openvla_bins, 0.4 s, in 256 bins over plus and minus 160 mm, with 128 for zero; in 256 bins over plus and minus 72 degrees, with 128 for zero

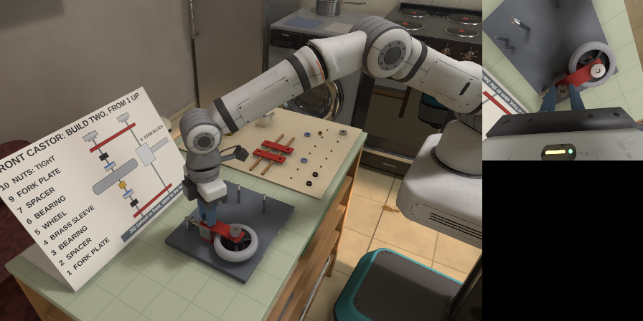R -76 125 793, 1 81 59, 53 50 -69, 25. Camera 1453, -1 -81 -59

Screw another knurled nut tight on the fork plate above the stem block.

128 128 128 128 125 126 80
